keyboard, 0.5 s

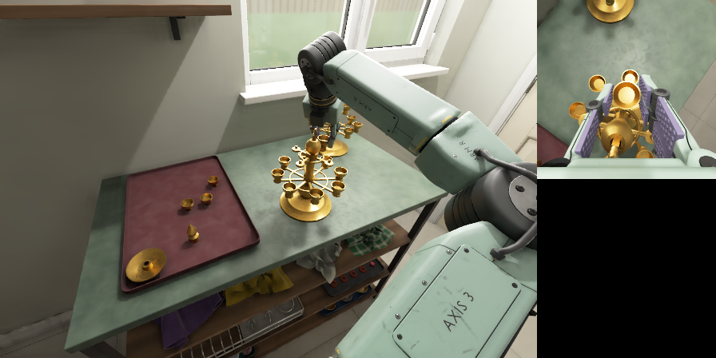R 160 297 576, 24 88 42, 86 0 -50, 35. Base. Camera 521, 0 62 79, 100 0 0

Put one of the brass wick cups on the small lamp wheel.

> f4 z14
